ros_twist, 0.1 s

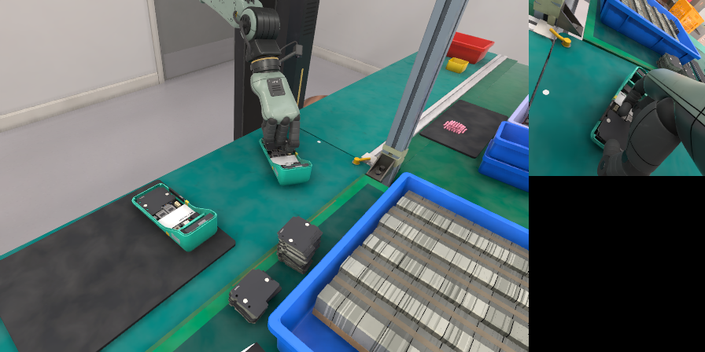R 151 282 13, -2 -5 -100, 41 91 -6, 26, tips 23 25 129, 23 87 131, 8 52 82, -13 50 73. Camera 675 696 460, -59 -50 -64, -69 72 7

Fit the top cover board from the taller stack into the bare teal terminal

twist: {linear: {x: 0.000, y: 0.002, z: -0.013}, angular: {x: 0.00, y: 0.00, z: 0.00}}
gripper: {position: 0.023}
thumb: {thumb_x: 0.000, thumb_y: 0.000, thumb_z: 0.000}
index: {index_x: 0.000, index_y: 0.000, index_z: 0.000}
middle: {middle_x: 0.000, middle_y: 0.000, middle_z: 0.000}
ring: {ring_x: 0.000, ring_y: 0.000, ring_z: 0.000}
